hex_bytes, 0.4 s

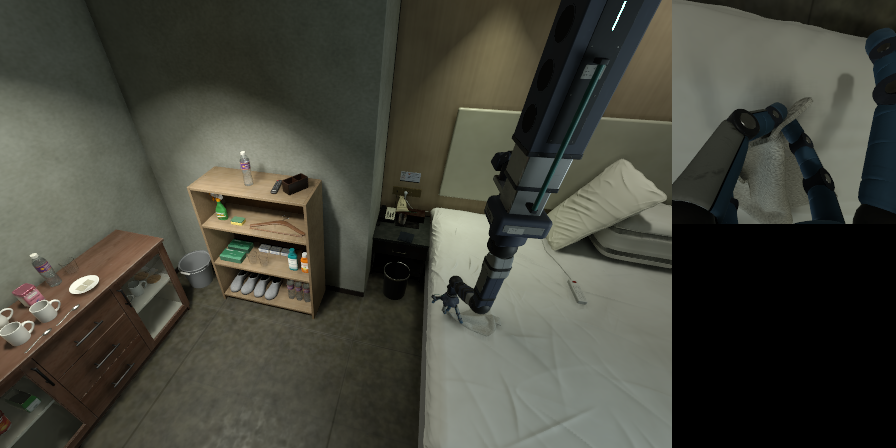R 652 1494 1142, 0 100 0, 77 0 64, 0, tips 0 -7 149, 90 0 145, -2 8 148, -101 0 140. Base. Camera 1529, 0 60 80, 100 0 0

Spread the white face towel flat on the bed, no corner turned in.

8018047B97F9802B98FFF800800800800800800800800800800800800800800800
